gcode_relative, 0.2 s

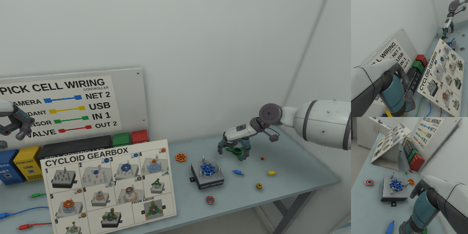R 535 -512 970, 0 1 -100, 68 74 0, 56, tips 21 3 153, 21 105 154, 8 54 93. L 643 217 1228, 0 0 -100, -65 76 0, 8, tips 24 -38 133, 26 -79 136, 9 -54 93. Base. Camera 130 -38 1552, 75 -35 -56, -42 -91 0

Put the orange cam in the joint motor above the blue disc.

T1 G91 G1 X0.5 Y-53.1 Z-11.6 A0.1 B-0.3 C-5.1 S43.1
T1 M100 (thumb) -0.5 5.9 -2.1
T1 M100 (index) 1.5 -7.1 -11.8
